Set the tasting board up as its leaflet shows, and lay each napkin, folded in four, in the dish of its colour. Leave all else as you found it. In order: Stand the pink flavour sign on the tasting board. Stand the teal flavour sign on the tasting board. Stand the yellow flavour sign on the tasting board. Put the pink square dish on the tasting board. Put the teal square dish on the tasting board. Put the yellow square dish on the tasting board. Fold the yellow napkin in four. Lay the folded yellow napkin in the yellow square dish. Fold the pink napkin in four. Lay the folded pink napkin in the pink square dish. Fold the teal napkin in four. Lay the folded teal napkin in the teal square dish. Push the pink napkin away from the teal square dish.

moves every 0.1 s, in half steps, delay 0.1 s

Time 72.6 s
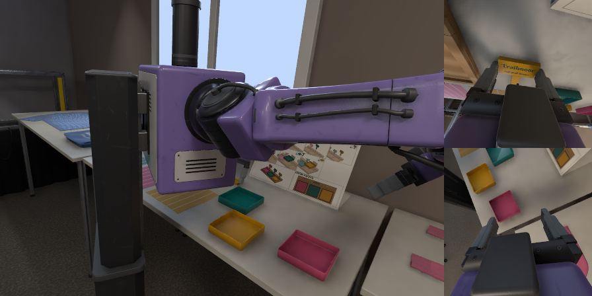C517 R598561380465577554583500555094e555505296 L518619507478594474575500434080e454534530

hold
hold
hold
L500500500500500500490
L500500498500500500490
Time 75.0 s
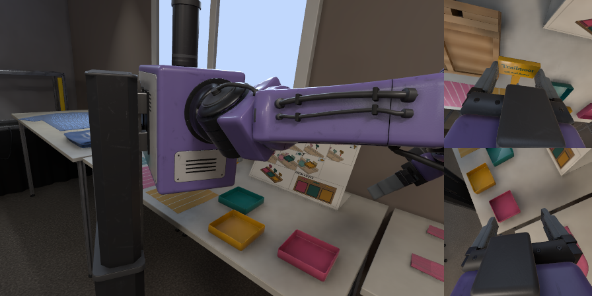C517 R598561380464577554583500555094e555505296 L516596519501600501575500434079e434522528

L494470546533500473500
L494470546533500473500
L491472545531500475500
L490474547531500475500
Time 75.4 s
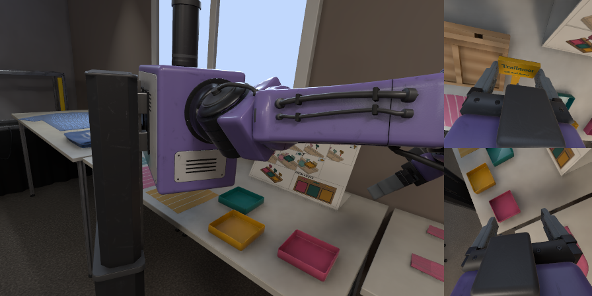C517 R598561380464577554583500555094e555505296 L515591527518596520575500434079e424519524

L487478546531500473500e448476466
L483480545533500473500
L480484541533500473500
L478484541533500473500
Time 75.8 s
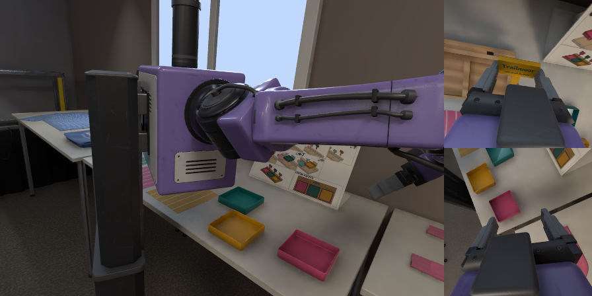C517 R598561380464577553583500555094e555506296 L513587535532587537575500434079e415516519

L479488543531500473500
L477490544531500473500
L477490544531500473500
L474490542531500473500
